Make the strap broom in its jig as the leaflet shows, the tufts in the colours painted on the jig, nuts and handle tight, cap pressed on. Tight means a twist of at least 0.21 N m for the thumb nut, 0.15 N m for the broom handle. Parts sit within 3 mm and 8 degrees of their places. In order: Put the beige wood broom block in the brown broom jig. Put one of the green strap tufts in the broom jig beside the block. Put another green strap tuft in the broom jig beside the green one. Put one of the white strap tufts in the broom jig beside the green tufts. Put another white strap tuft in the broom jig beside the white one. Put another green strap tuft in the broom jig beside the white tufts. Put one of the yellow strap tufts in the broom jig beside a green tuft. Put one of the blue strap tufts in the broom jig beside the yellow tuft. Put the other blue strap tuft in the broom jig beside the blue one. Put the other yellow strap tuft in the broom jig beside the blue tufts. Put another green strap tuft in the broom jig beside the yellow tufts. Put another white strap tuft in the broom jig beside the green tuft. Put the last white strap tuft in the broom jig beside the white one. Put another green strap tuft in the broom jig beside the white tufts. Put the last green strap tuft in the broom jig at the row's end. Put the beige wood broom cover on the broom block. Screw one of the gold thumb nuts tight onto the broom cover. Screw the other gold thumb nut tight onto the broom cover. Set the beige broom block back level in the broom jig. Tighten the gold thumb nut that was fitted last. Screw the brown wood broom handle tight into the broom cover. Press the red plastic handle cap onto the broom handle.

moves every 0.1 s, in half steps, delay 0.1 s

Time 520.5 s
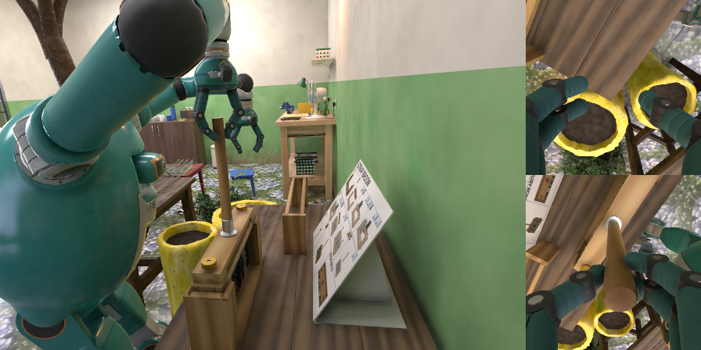C516 R475522415498600500408499461013t500487645i512517646m488516646e473484343 L482555534500600499407500463045t500532645i512470647m488469647e415497568

R501504496499560502500
R500504497499560502500e489488494
R501504496500558500500
R501504496500558500500
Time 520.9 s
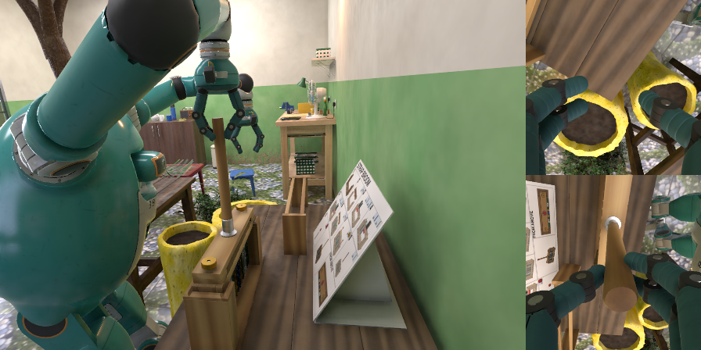C516 R475522414498600501400498509013t500487645i512517646m488516646e470481341 L483555534501600499407500463045t500532645i512470647m488469647e415496568

R501504496500558500500
R501504496500558500500
R499504494500560500500e488488493
R499502494500560500500 Le502504501
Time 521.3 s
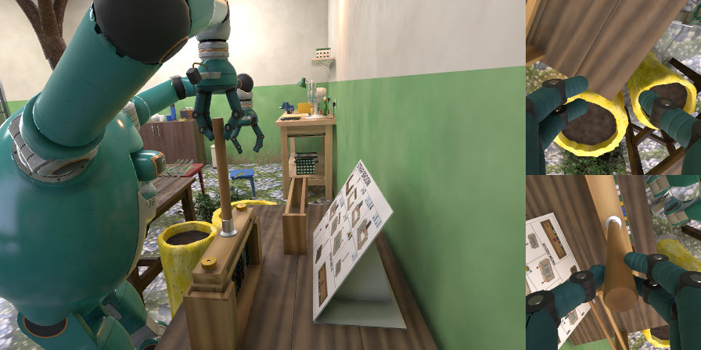C516 R475522414499600502411498545012t500487645i512517646m488516646e469480340 L482555535500600499407500463045t500532645i512470647m488469647e415496568

R501504496500558500500e488488496
R500504497499558502500
R498502499498558499500t500524487i500481493m500481492
R500504497500560500500
